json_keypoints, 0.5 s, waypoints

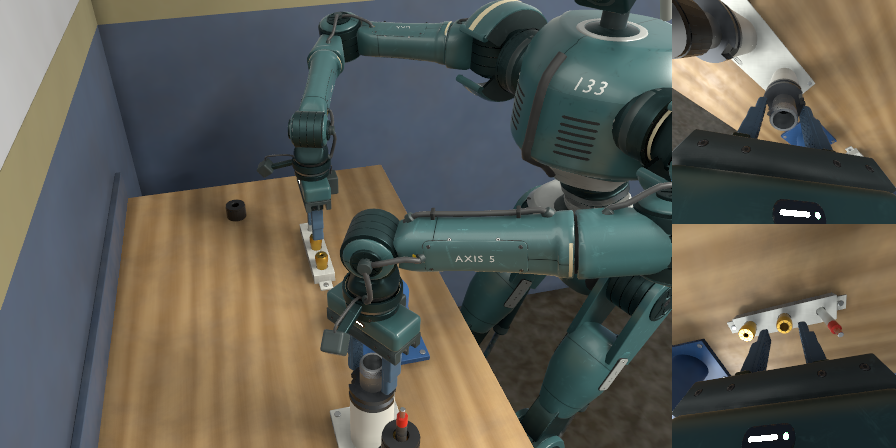R 440 -231 72, -1 0 -100, -27 -96 0, 40. L 554 183 150, -1 0 -100, 31 -95 0, 47. Base. Camera 815 621 761, -36 -72 -59, -89 46 -3
{"right": {"points": [440.5, -230.4, 192.5, 447.9, -201.8, 72.4, 431.9, -259.3, 72.6]}, "left": {"points": [555.0, 183.0, 269.7, 564.6, 151.3, 149.5, 543.7, 215.3, 149.8]}, "base": [0.0, 0.0, 0.000]}

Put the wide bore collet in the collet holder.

{"right": {"points": [440.5, -230.2, 192.5, 447.9, -201.7, 72.5, 431.9, -259.1, 72.6]}, "left": {"points": [554.2, 183.0, 260.3, 557.8, 170.2, 140.2, 549.3, 196.2, 140.3]}, "base": [-0.1, 0.0, 0.000]}
